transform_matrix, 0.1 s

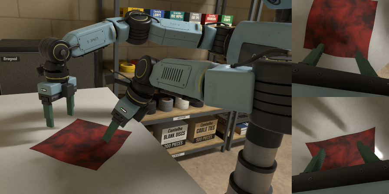R 601 -269 57, 0 0 -100, -72 -70 0, 81. L 467 -130 62, 33 -36 -87, -72 -69 1, 81. Camera 643 407 370, -42 -84 -34, -90 42 6
right matrix: 0.697 -0.717 -0.003 0.601 -0.717 -0.697 -0.002 -0.269 -0.001 0.004 -1.000 0.057; gripper: 0.081
left matrix: 0.607 -0.723 0.329 0.467 -0.630 -0.691 -0.355 -0.130 0.484 0.008 -0.875 0.062; gripper: 0.081

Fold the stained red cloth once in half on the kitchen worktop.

right matrix: 0.697 -0.717 -0.011 0.602 -0.717 -0.697 0.000 -0.269 -0.008 0.008 -1.000 0.052
left matrix: 0.609 -0.723 0.326 0.468 -0.633 -0.691 -0.349 -0.130 0.477 0.006 -0.879 0.058
